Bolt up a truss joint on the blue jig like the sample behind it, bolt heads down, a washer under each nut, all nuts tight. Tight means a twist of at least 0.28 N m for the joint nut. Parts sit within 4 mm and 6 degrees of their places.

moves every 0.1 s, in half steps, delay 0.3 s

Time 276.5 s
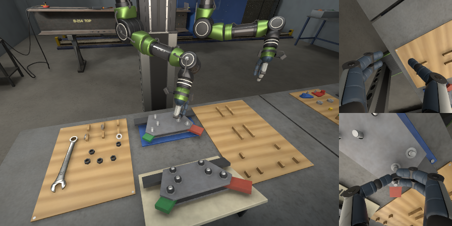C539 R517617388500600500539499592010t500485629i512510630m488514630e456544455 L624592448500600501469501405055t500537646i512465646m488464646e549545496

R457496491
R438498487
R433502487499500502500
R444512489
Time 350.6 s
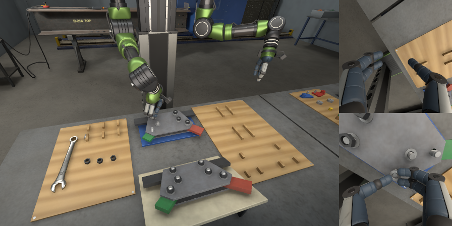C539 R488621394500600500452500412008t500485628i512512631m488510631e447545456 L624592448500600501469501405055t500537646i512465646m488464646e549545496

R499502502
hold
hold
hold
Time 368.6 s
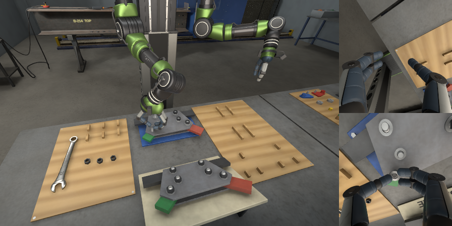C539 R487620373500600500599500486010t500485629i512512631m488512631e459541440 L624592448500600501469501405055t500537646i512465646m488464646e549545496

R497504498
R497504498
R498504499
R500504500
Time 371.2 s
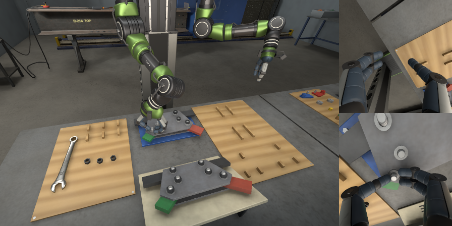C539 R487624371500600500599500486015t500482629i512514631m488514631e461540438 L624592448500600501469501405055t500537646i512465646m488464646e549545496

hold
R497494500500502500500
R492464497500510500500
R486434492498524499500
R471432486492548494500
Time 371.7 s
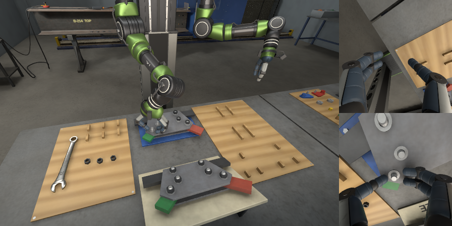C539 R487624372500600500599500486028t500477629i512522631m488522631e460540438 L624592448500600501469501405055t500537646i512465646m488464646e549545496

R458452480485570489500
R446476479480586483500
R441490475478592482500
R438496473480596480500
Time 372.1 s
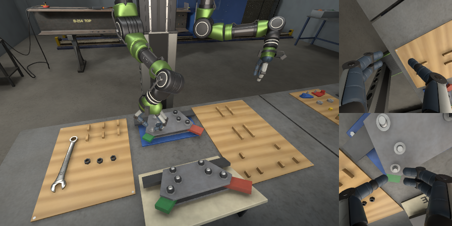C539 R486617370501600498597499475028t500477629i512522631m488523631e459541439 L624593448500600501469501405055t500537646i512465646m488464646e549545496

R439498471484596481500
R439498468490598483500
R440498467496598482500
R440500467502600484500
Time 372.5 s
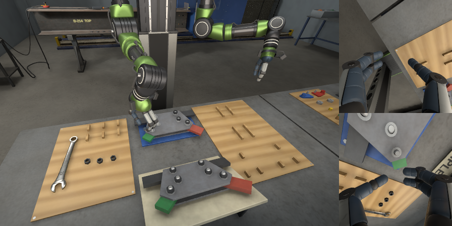C539 R476614365506598484569484429028t500477629i512522631m488523631e452542441 L624592448500600501469501405055t500537646i512465646m488464646e549545496

R441500465508600486500
R441500465514600488500
R441500465521598491500
R441500465527596493500
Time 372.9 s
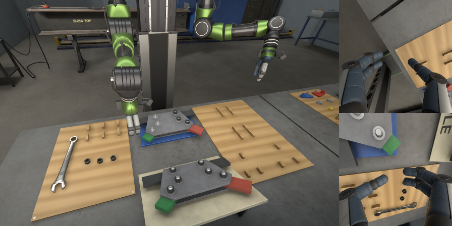C539 R468614360505597478527477407028t500477629i512522631m488523631e450542439 L624592448500600501469501405055t500537646i512465646m488464646e549545496

R441500465532594493500
R441498465529596494500
R440496467521596495500
R441496470512598497500
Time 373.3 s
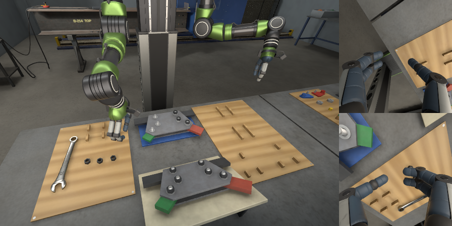C539 R459615355501599486474487404028t500477629i512522631m488523631e446539430 L624592448500600501469501405055t500537646i512465646m488464646e549545496

R441496470507600497500
R441498470501602498500
R442498468500602500500
R442498468500600500500
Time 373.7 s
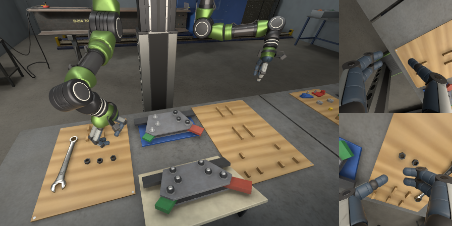C539 R449615348500600500424500435028t500477629i512522631m488523631e440534420 L624592448500600501469501405055t500537646i512465646m488464646e549545496

R443500466498600499500
R441508465498600499500
R443518466498598499500
R451540472497584500500
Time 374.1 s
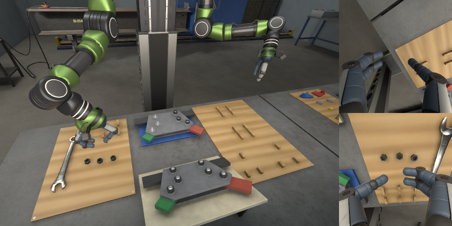C539 R441614344500600501402500479028t500477629i512522631m488523631e436535422 L624592448500600501469501405055t500537646i512465646m488464646e549545496

R463556483499564502500
R477550491499540502500
hold
hold
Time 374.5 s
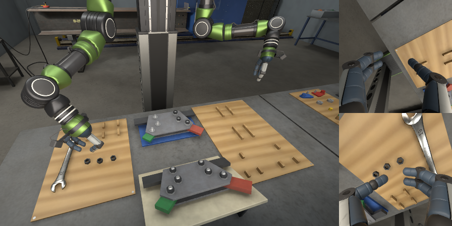C539 R431619338501600501407501536028t500477629i512522631m488523631e433535423 L624592448500600501469501405055t500537646i512465646m488464646e549545496

hold
hold
hold
hold
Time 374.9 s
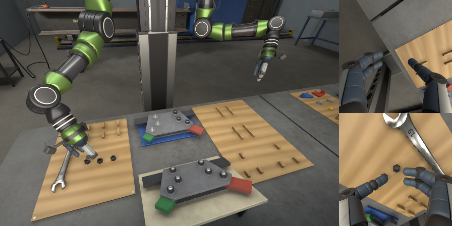C539 R429624336501600500412500547028t500477629i512522631m488523631e433535422 L624592448500600501469501405055t500537646i512465646m488464646e549545496

hold
hold
R502500501
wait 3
R498516503500510500500
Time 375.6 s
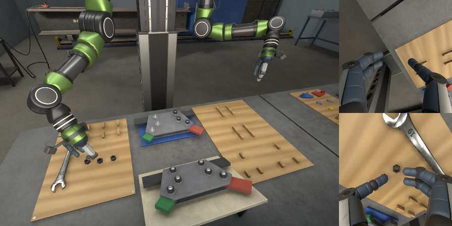C539 R429624336500600500412500547028t500477629i512522631m488523631e433535422 L624592448500600501469501405055t500537646i512465646m488464646e549545496

R495532504500518500500
R494542505500520500500
R495540504
R498536503
R499530504
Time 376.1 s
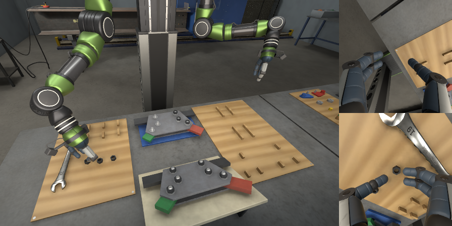C539 R429628337500600500415500553028t500477629i512522631m488523631e432534421 L624592448500600501469501405055t500537646i512465646m488464646e549545496

hold
R500508503
hold
hold
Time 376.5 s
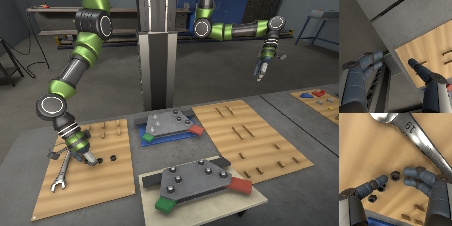C539 R428633337500600500417500555028t500477629i512522631m488523631e432533419 L624592448500600501469501405055t500537646i512465646m488464646e549545496

R500500503t500499501
hold
Rt500503501i500495500m500495500
Rt500504501
Rt500505500i500495500m500495500
Rt500505500i500495500m500495500
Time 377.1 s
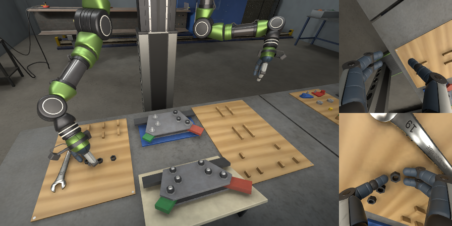C539 R428633337500600500417500555027t500477629i512522631m488522631e432532418 L624592448500600501469501405055t500537646i512465646m488464646e549545496

Rt500505500i500495500m500495500
Rt500505500i500495500m500495500
Rt500500501i500494499m500497499
Rt500501499i500499499m500499499
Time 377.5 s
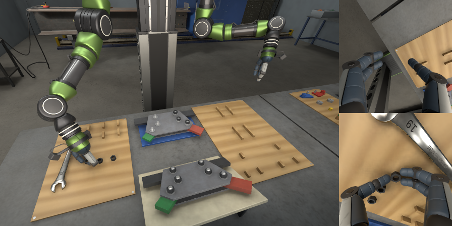C539 R429633337500600500417500555014t500484629i512515631m488515631e432532418 L624592448500600501469501405055t500537646i512465646m488464646e549545496

Rt500503498i500498498m500497498
hold
hold
hold
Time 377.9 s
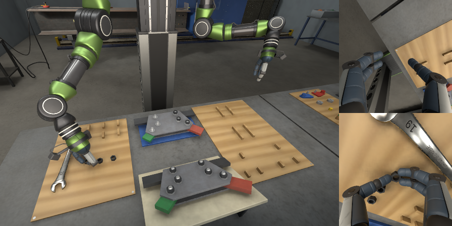C539 R428633337500600500417500555012t500484629i512513631m488514631e432533418 L624592448500600501469501405055t500537646i512465646m488464646e549545496

R500498503
R500492503
R500484503
R502478501
R502470501
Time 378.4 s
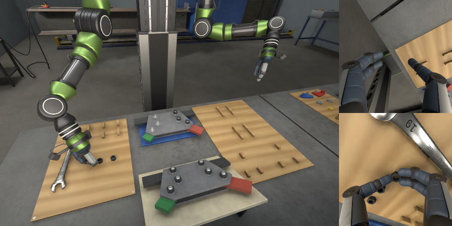C539 R428633337500600500417500555011t500485629i512513630m488514631e432533419 L624592448500600501469501405055t500537646i512465646m488464646e549545496

R503448502
R507422507
R529416521
R558426542
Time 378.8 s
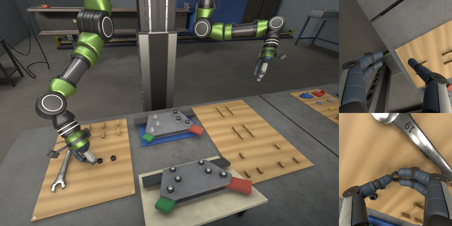C539 R429630337500600500417500555011t500485629i512513630m488514631e432534421 L624592448500600501469501405055t500537646i512465646m488464646e549545496

R589450564
R609472578
R617488587
R618496590
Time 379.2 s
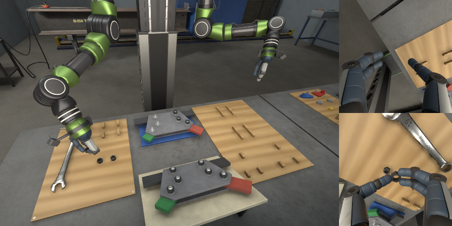C539 R434618340500600500417500555011t500485629i512513630m488514631e436539430 L623592448500600501469501405055t500537646i512465646m488464646e549545496

R619500588
R619500588
R619500585
R617500587
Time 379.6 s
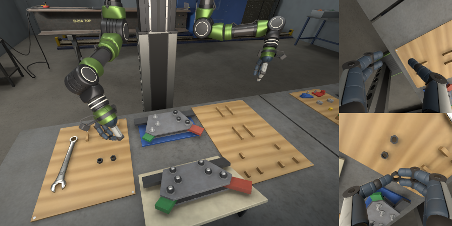C539 R455616355500600500417500555011t500485629i512513630m488514631e443544450 L624592448500600501469501405055t500537646i512465646m488464646e549545496

R617500587
R616500588
R615500587
R608500583500498497500
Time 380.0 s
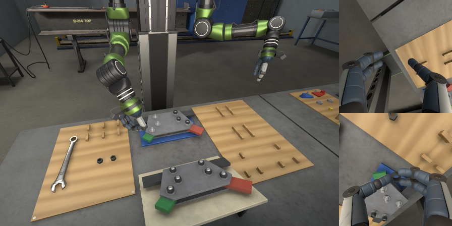C539 R474616368499600500417500555011t500485629i512513630m488514631e444545462 L624592448500600501469501405055t500537646i512465646m488464646e549545496

R580500560
hold
hold
hold
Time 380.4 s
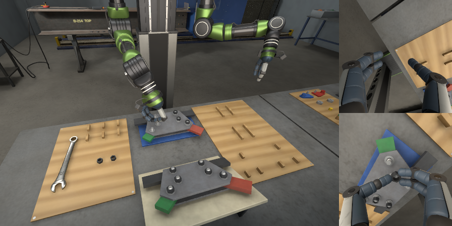C539 R489616380500600500417500555011t500485629i512513631m488514631e442545468 L624592448500600501469501405055t500537646i512465646m488464646e549545496

hold
hold
R498498503
hold
R497502500
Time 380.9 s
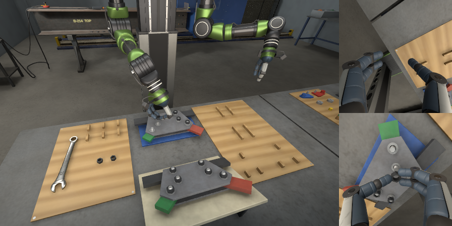C539 R493616383500600500416501555011t500485629i512513631m488514631e441545469 L624592448500600501469501405055t500537646i512465646m488464646e550545496

R494508498
R494514495
R492518494
R495514494
hold
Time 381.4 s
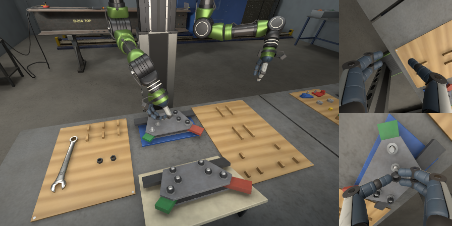C539 R493618382500600500416500555011t500485629i512513631m488514631e441545469 L624592448500600501469501405055t500537646i512465646m488464646e549545496

R497504500
hold
hold
hold
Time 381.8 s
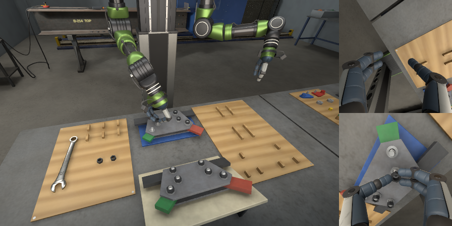C539 R492619382501600500416500555011t500485629i512513631m488514631e442545468 L624592448500600501469501405055t500537646i512465646m488464646e549545496

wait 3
R497498500
hold
hold
R500502500
R500506500
R502508501
R500506503
R502506504
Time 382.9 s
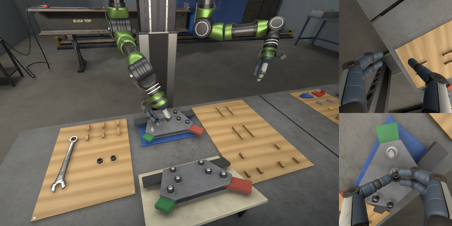C539 R492620381501600500416501555011t500485629i512513631m488514631e442545468 L624592448500600501469501405055t500537646i512465646m488464646e549545496

hold
R500506503
R500506503
R499506502
